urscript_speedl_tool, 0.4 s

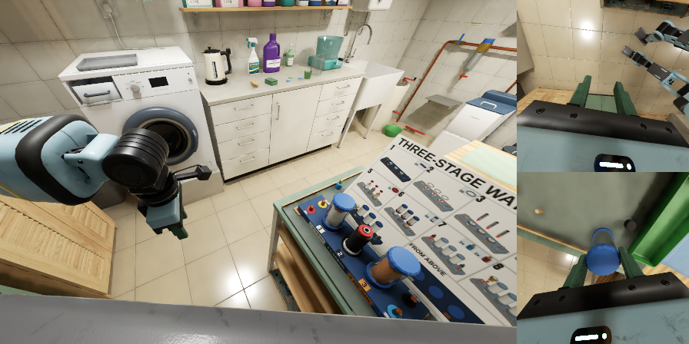R 659 424 -169, 1 100 0, 44 0 90, 55. L -183 380 203, 0 100 0, 32 0 -95, 42. Base. Head 3 45. Camera 1395, 0 71 71, 100 0 0

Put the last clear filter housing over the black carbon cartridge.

speedl(in_tool([0.000, 0.000, -0.044, 0.00, 0.00, -0.09]), a=5) # right
rq_move(147) # right
speedl(in_tool([0.000, 0.000, 0.000, 0.00, 0.00, 0.00]), a=5) # left
rq_move(158) # left
set_base([0.000, 0.000, 0.000])
set_head([0.00, 0.00])
